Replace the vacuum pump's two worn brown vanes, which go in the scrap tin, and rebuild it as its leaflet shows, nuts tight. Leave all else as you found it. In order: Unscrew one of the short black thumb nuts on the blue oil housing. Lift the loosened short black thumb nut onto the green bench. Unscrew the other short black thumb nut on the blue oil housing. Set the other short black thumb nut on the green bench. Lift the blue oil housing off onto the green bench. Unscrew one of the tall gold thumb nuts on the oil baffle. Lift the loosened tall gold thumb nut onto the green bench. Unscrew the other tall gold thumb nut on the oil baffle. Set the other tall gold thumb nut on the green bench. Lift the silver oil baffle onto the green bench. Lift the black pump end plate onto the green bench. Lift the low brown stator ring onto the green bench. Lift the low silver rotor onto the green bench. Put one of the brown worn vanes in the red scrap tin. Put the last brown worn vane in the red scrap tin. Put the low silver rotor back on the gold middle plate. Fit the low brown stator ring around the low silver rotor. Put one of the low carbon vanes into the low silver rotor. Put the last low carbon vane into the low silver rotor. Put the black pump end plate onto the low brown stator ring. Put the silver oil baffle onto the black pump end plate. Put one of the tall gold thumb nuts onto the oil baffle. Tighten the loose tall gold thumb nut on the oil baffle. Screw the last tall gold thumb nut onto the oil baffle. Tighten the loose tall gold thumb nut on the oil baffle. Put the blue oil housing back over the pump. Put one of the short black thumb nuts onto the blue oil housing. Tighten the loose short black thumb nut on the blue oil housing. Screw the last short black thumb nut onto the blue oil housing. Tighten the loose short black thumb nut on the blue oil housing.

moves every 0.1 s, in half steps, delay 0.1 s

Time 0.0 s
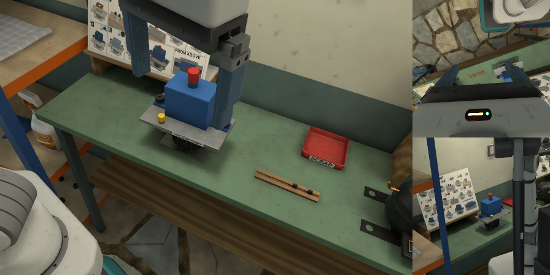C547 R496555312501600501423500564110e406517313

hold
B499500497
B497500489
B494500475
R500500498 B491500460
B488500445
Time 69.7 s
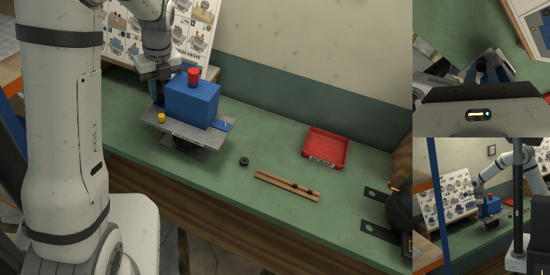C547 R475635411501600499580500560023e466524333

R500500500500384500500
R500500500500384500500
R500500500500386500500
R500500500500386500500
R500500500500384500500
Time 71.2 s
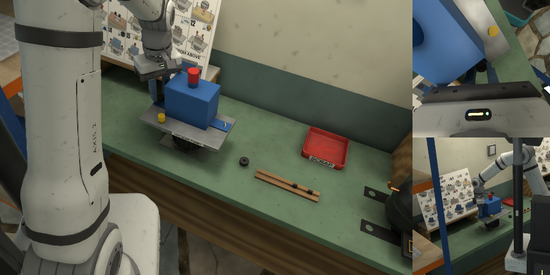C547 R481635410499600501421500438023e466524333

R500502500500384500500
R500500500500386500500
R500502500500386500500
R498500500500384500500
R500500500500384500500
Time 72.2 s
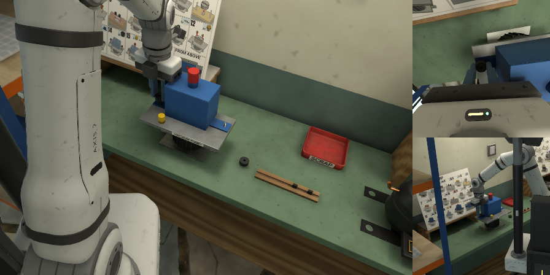C547 R477635413500600498591499459023e466524333

hold
hold
R500500500500500500515
R500500500500500500509
hold
hold
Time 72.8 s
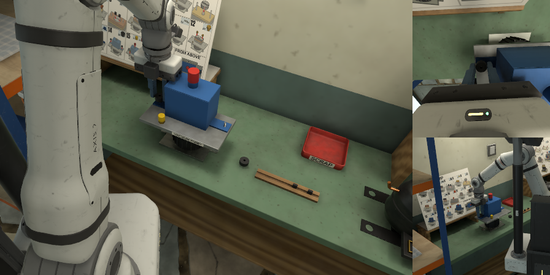C547 R477635413500600498593499464031e466524333

hold
hold
R500500500500508500500
R500500500500548500500
R500500500500590500500
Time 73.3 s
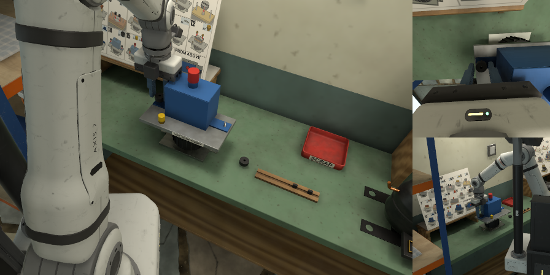C547 R477635413500600498592499462032e466524333

R500498498500610500500
R500498498500614500500
R500500500500616500500
R500500502500616500500
R502500501500616500500
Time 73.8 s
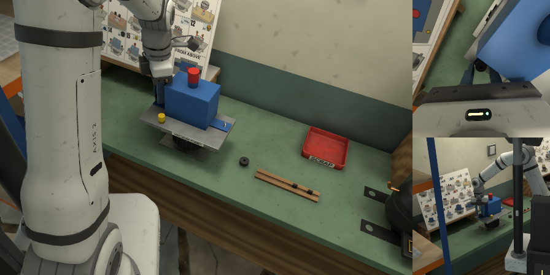C547 R480635413498600499523500403032e466524333

R502500500500616500500
R500500500500614500500
R498500500500614500500
R498500500500616500500
R498500500500616500500
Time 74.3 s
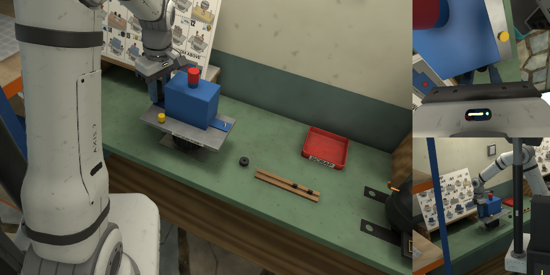C547 R481635410499600501427500432032e466524333

R500500500500614500500
R500500500500614500500
R500498500500616500500
R500498500500616500500
R500498500500616502500
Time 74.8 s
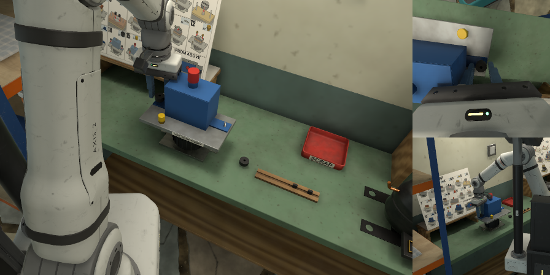C547 R479635408500600502405500530032e466524333

R500500500500616502500
R502500500500614500500
R502500500500614500500
R500500500500616500500
R500500500500616500500
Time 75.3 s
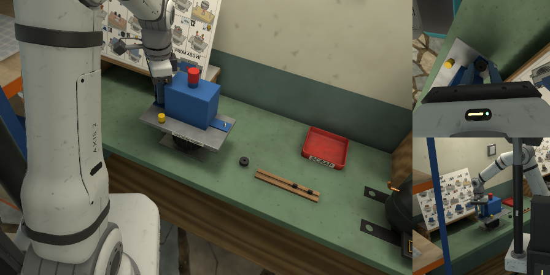C547 R476635409502600501479499598032e466524333

R500500500500614500500
R500500498500614500500
R500500498500616500500
R500500500500608500487
R500500500500568500500
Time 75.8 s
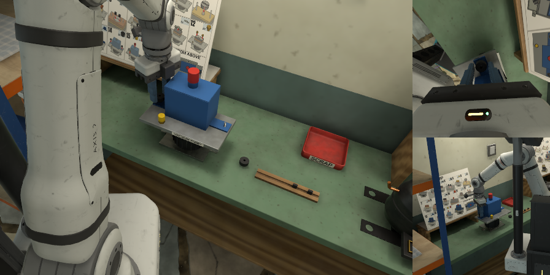C547 R475635411501600499575500566032e466524333

R500500500500526500500
hold
hold
hold
R500498500500500500495
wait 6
R500496500500450500500
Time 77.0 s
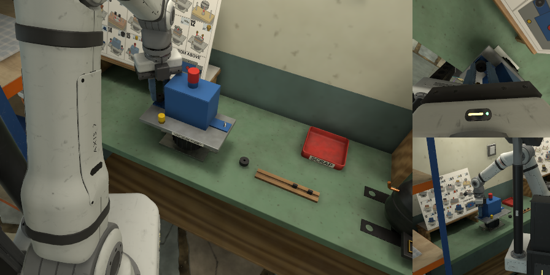C547 R476635412501600498592500540023e466524333

R500496500500402500500
R500496500500382500500
R500496500500380500500
R500496500500378500500
R500496500500378500500
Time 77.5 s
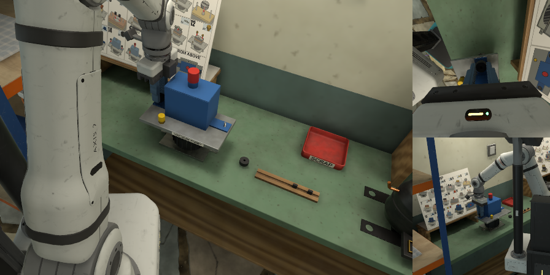C547 R475635410502600500537500593023e466524333

R500496500500380502500
R500496500500380500500
R500496500500378500500
R500496500500378500500
R500496500500380500500
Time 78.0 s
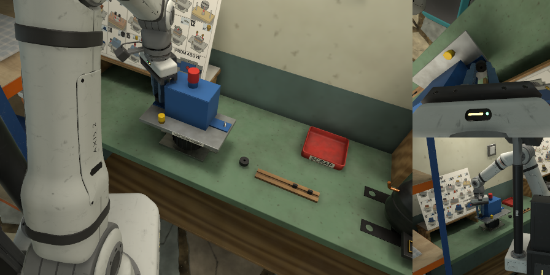C547 R477635408501600501433500574023e466524333

R500496500500380500500
R500496500500378500500
R500498500500378500500
R500496500500380500500
R498496500500380500500
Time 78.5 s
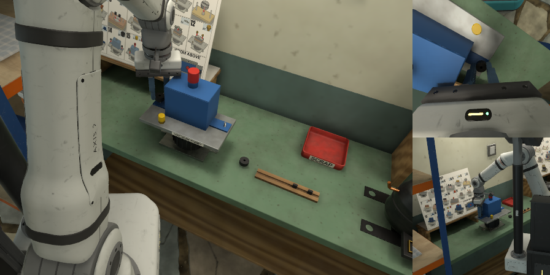C547 R480635409499600501404499473023e466524333

R498496500500380500500
R498496500500378500500
R498498499500378500500
R498500499500380500500
R500498498500380500500
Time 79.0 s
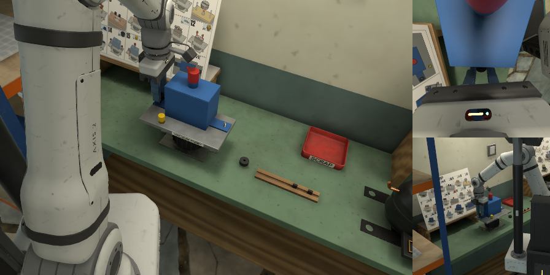C547 R480635412499600500481499402023e466524333

R500496498500388500500
R501494498500428500500
R501494498500472500500
hold
hold
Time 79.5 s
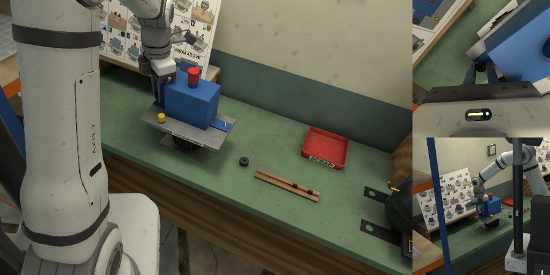C547 R479634413499600499554500416023e466524332

R500500500
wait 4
R500502500
hold
hold
hold
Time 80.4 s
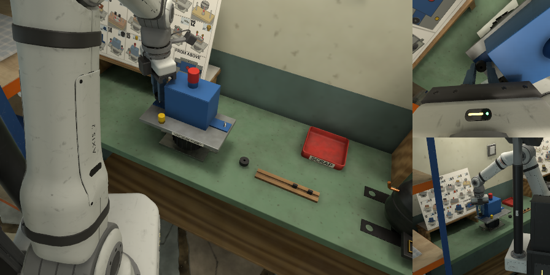C547 R479634413499600499554499416023e466524332

R500482500
R500462500
R500442500
R500434500
R494446501498508500500
